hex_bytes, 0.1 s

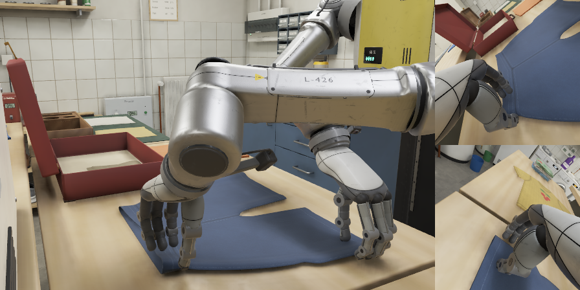R 222 292 575, 0 100 0, 41 0 -91, 41, tips 14 22 134, 25 79 135, 6 79 135, -11 80 131. L -61 281 530, -4 100 8, 52 9 -85, 41, tips 14 -22 134, 25 -79 135, 6 -80 135, -11 -80 131. Base. Camera 311, 0 23 97, 100 1 0

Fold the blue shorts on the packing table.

8007FB80D8008008009C38008008008008008008008008008008008008037FD8118008008009B7800800800800800800800800800800800800800800800
